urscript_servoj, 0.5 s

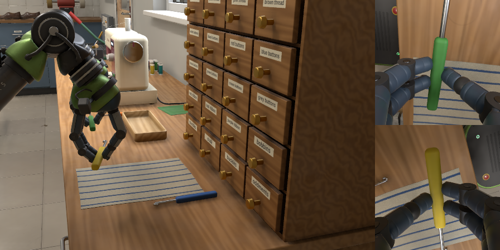R joints -17 -9 140 -20 -96 -156, 399 -160 127, 0 0 -100, -97 26 0, 9, tips 0 -14 145, 12 13 147, -12 13 146. L joints -27 -6 136 -17 -94 -159, 404 90 122, -1 0 -100, 100 1 -1, 9, tips 0 12 145, 12 -13 146, -12 -14 147. Torso joints 548. Base. Camera 341 -925 426, 28 91 -31, 96 -29 1
servoj([-0.3041, -0.1555, 2.4474, -0.3513, -1.6697, -2.7230]) # right
rq_move(236) # right
set_thumb([0.000, -0.014, 0.145]) # right
set_index([0.012, 0.013, 0.147]) # right
set_middle([-0.012, 0.013, 0.146]) # right
servoj([-0.4792, -0.1005, 2.3754, -0.3045, -1.6378, -2.7790]) # left
rq_move(237) # left
set_thumb([0.000, 0.012, 0.145]) # left
set_index([0.012, -0.013, 0.146]) # left
set_middle([-0.012, -0.014, 0.147]) # left
set_torso([0.548])
set_base([0.000, 0.000, 0.0000])

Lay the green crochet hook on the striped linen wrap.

servoj([-0.3043, -0.1560, 2.4482, -0.3514, -1.6699, -2.7229]) # right
rq_move(255) # right
set_thumb([0.000, -0.004, 0.141]) # right
set_index([0.012, 0.003, 0.143]) # right
set_middle([-0.012, 0.004, 0.143]) # right
servoj([-0.6466, 0.0886, 1.9960, -0.4121, -1.5064, -2.5711]) # left
rq_move(255) # left
set_thumb([0.000, 0.002, 0.141]) # left
set_index([0.012, -0.005, 0.143]) # left
set_middle([-0.012, -0.004, 0.143]) # left
set_base([0.000, 0.000, 0.0001])
